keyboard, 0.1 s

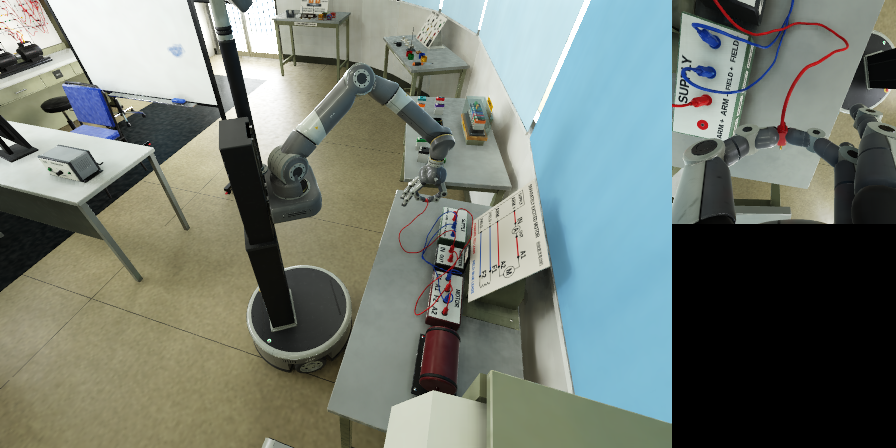R 371 925 1078, -8 99 -15, -99 -7 9, 6, tips 0 -18 156, 30 95 177, 0 12 160, -30 95 176. Base. Camera 1062, -2 70 71, 100 3 0

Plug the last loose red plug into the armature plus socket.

> d11 r3 w2 k4 q2 x6
